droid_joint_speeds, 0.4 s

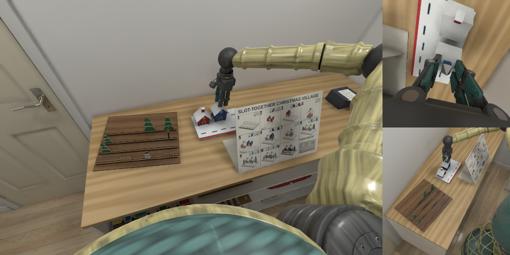R joints 110 65 57 101 95 74 -49, 715 -462 140, 0 0 -100, 99 -14 0, 32. Torso joints 745. Base. Head -24 49. Camera 123 -33 741, 61 -26 -75, -40 -92 0

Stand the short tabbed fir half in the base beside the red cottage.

[0.16, -0.08, 0.05, 0.07, 0.10, 0.16, 0.19, 0.71, 0.000, 0.000, 0.000, 0.000, 0.00, 0.00]
